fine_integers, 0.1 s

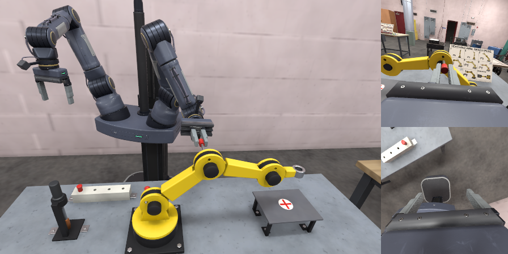R 381 -172 309, 0 0 -100, 0 -100 0, 110. L 476 429 276, 94 34 -3, 34 -94 5, 17. Base. Camera 1002 503 593, -87 -18 -45, -23 97 5
38107,-17159,30931,31413,2,-25,11000,47639,42932,27643,-20720,-4195,-20347,1739,0,0,0

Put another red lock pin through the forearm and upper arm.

38104,-17167,30932,31404,0,-50,11000,47536,43493,27876,-20444,-4106,-20614,41,0,-4,-2
